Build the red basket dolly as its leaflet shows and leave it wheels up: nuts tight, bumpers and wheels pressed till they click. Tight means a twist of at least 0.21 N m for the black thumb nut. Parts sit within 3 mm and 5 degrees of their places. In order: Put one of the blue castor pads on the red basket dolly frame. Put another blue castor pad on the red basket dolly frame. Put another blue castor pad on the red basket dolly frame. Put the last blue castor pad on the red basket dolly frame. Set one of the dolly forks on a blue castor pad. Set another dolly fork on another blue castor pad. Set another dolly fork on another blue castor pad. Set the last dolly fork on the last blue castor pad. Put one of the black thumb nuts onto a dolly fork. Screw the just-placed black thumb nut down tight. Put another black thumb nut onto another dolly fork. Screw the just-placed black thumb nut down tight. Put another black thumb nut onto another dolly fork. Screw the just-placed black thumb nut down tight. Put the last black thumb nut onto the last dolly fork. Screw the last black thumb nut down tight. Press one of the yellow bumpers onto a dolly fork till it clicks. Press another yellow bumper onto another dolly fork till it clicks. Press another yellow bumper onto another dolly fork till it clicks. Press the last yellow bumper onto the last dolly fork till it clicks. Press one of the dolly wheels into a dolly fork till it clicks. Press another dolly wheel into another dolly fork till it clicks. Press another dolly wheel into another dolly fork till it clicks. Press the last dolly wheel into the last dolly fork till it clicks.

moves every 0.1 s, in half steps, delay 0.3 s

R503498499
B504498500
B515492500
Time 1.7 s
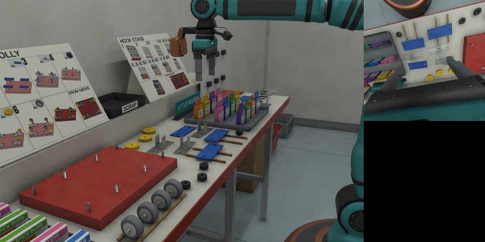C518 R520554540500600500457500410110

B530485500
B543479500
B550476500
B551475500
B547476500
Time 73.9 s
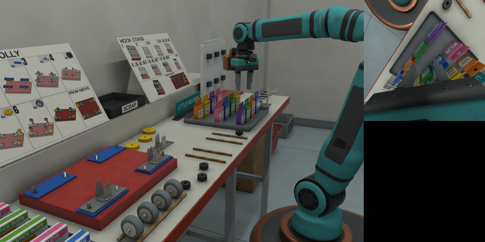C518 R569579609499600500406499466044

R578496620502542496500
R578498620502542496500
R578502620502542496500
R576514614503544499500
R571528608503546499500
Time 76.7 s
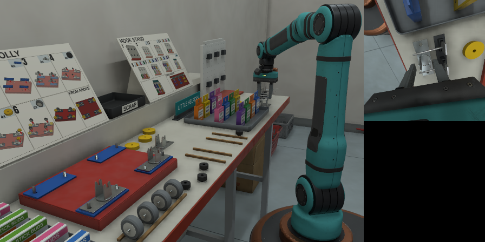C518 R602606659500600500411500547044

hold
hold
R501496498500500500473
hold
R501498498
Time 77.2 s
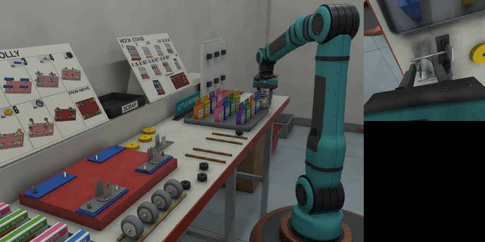C518 R602610659500600500411500547044

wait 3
R497490492
R498482486
R507478479
R522480475
R539488471
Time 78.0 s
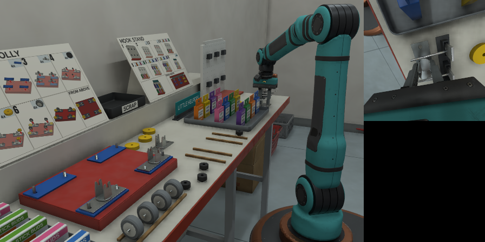C518 R601609658500600500411500547029

R550490470
R556492468
R555486470
R538458478
R521428487
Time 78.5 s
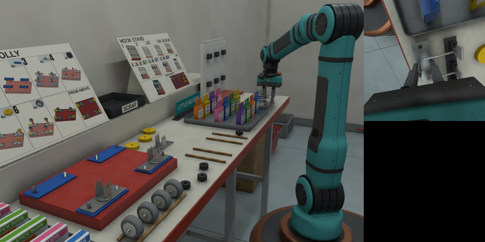C518 R608607653500600500412500547029

R506418496
R501428498
R501454498
hold
hold
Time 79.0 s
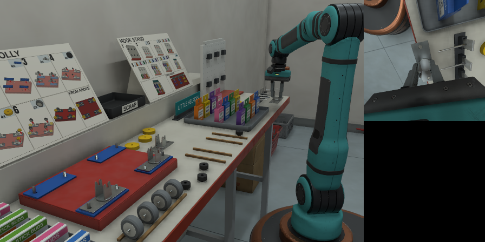C518 R614596650500600500411500547029

hold
R500472496
R495442491
R477410477
R458400462
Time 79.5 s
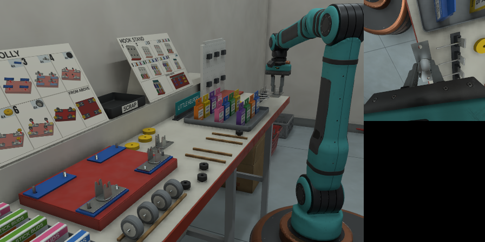C518 R614591650500600500411500547029

R434410441
R417430426
R404458414
R398478409
R397494407
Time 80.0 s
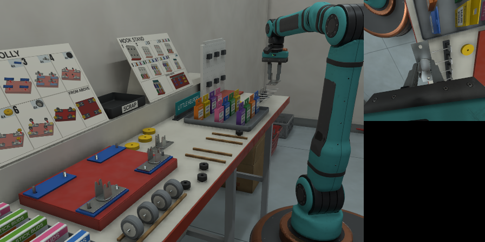C518 R602573640501600500412500547029

R397502407
R397504407
R395508406
R395508406
R395508406
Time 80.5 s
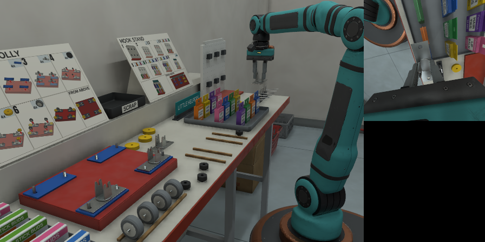C518 R582572622501600500412501547029

R397508407
R397506407
R396506408
R394508408
R394508408
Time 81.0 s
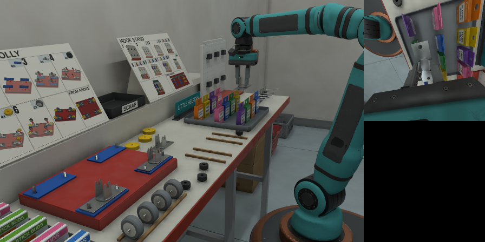C518 R559574602501600501412501547029

R395508406
R397508407
R397508407
R395508406
R394508408
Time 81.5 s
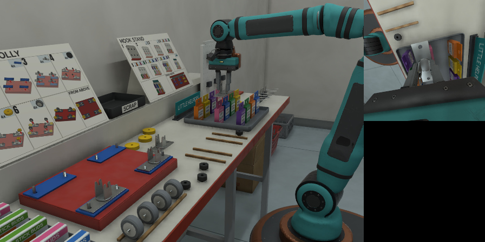C518 R537576582501600501412500547029

R394508408
R394508408
R395508406
R395508406
R397508407
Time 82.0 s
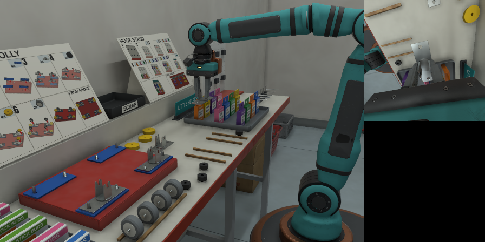C518 R512578561501600501412500547029

R396508408
R394508408
R394508408
R395508406
R397508407
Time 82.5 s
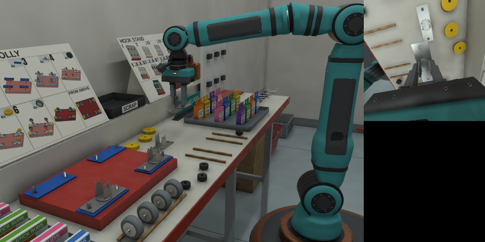C518 R491580543501600501412500547029

R397508407
R396508408
R396508408
R396508408
R396508408499498502500
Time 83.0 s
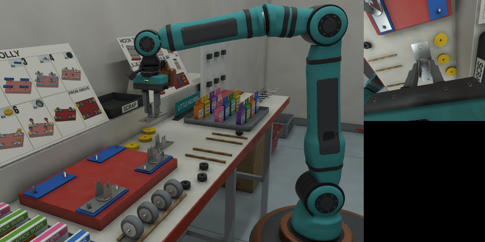C518 R466582521501600501412500547029

R398512409
R402528415
R411544424
R438556447
R465554469
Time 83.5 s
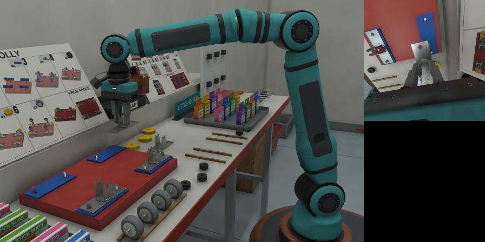C518 R446585503500600501411500546029

R490536489
R497516497
hold
hold
hold
